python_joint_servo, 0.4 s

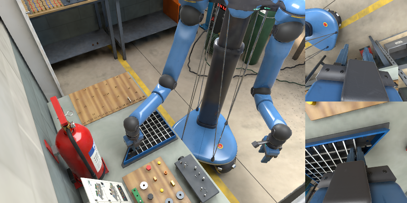R joints 16 26 67 0 -93 -65, 574 -354 42, 0 0 -100, 76 -65 0, 10. L joints 14 0 109 0 -109 90, 419 301 77, 0 0 -100, 97 24 0, 46. Torso joints 677. Base. Camera 1119 -38 1154, -61 -23 -76, -33 94 -2
right.servo_j([0.275, 0.457, 1.165, 0.004, -1.621, -1.142])
right.gripper.move(0.010)
left.servo_j([0.249, 0.000, 1.902, 0.003, -1.900, 1.568])
left.gripper.move(0.046)
torso.move(0.677)
base.move(0.000, 0.000, 0.000)

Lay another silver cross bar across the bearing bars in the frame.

right.servo_j([0.275, 0.457, 1.174, 0.003, -1.630, -1.141])
right.gripper.move(0.013)
